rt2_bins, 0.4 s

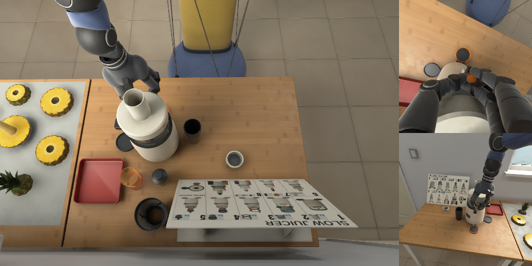R 678 -191 192, -3 16 -99, -29 94 16, 0, tips 0 -7 174, 15 19 180, -15 0 173. Base. Camera 1046 -14 855, -35 -2 -94, -1 100 -2

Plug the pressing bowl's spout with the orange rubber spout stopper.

0 127 128 128 128 128 128 255 128 128 128 128 128 128 128 128 128 128 128 128
